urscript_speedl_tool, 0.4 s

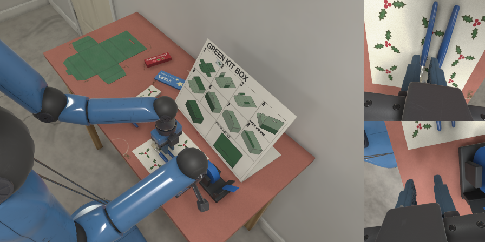R 1 825 346, -11 98 14, 78 0 62, 31. L -48 883 523, 0 100 0, -78 0 -63, 17. Camera 919, 0 81 59, 100 0 0

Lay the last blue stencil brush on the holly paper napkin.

speedl(in_tool([0.000, 0.000, 0.000, 0.00, 0.00, 0.00]), a=5) # right
rq_move(170) # right
speedl(in_tool([-0.106, 0.006, -0.046, 0.00, 0.00, 0.03]), a=5) # left
rq_move(191) # left
